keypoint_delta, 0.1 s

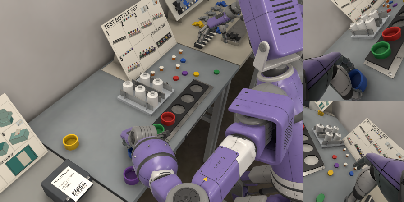R 285 761 1194, 0 100 0, -99 0 10, 96, tips 15 -12 123, 24 105 124, 6 106 125, -10 40 66. L -67 886 657, 0 100 0, 49 0 -87, 51, tips 16 -14 124, 23 -80 125, 6 -80 125, -10 -40 63. Base. Camera 922, -1 70 72, 100 1 0

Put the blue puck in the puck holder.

R500500500t500500500i500500500m499500500r500500500 L514473519493500514508500487t500479497i499510499m500514497r500500498 B500500500
